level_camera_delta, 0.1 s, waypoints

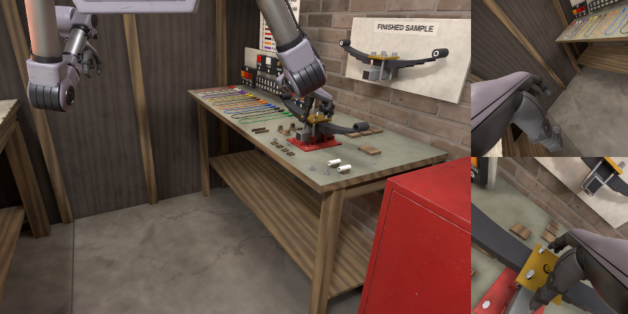R 325 382 1224, 1 100 2, 92 -1 40, 96, tips 15 -11 124, 26 103 125, 5 104 126, -11 40 66, -27 38 59. L -536 210 1207, 0 100 0, 7 0 -100, 38, tips 15 -10 115, 24 -82 117, 5 -43 74, -11 -40 66, -27 -38 59. Base. Camera 1353, 0 41 91, 100 1 0

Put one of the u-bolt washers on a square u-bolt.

R500496500500500500499t500500500i500501500m500499500r500500500l500500500 L500500500500500500499t499500500i500500500m500500500r500500500l500500500 B500500500
